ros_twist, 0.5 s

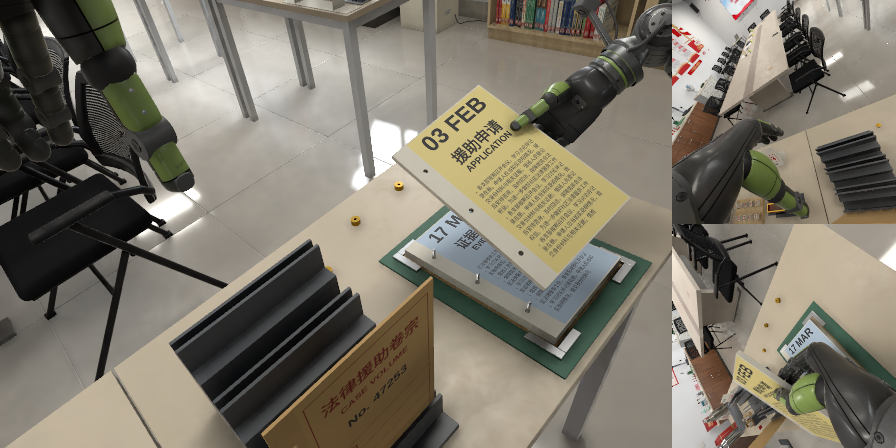R 415 -459 193, 40 92 4, 46 -16 -88, 2, tips 15 37 124, 21 54 125, 4 53 125, -12 52 122, -27 51 109. L 515 29 450, 0 0 -100, -100 0 0, 96, tips 15 12 123, 21 -106 124, 4 -106 125, -13 -107 122, -28 -104 102. Camera 270 132 567, 49 -57 -66, -83 -53 -16

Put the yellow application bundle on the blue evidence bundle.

right_twist: {linear: {x: -0.002, y: -0.004, z: -0.070}, angular: {x: 0.22, y: 0.60, z: -0.06}}
right_gripper: {position: 0.000}
right_thumb: {thumb_x: 0.000, thumb_y: 0.000, thumb_z: 0.000}
right_index: {index_x: 0.000, index_y: 0.000, index_z: 0.000}
right_middle: {middle_x: 0.000, middle_y: 0.000, middle_z: 0.000}
right_ring: {ring_x: 0.000, ring_y: 0.000, ring_z: 0.000}
right_little: {little_x: 0.000, little_y: 0.000, little_z: 0.000}
left_twist: {linear: {x: 0.000, y: 0.000, z: 0.000}, angular: {x: 0.00, y: 0.00, z: 0.00}}
left_gripper: {position: 0.096}
left_thumb: {thumb_x: 0.000, thumb_y: 0.000, thumb_z: 0.000}
left_index: {index_x: 0.000, index_y: 0.000, index_z: 0.000}
left_middle: {middle_x: 0.000, middle_y: 0.000, middle_z: 0.000}
left_ring: {ring_x: 0.000, ring_y: 0.000, ring_z: 0.000}
left_little: {little_x: 0.000, little_y: 0.000, little_z: 0.000}
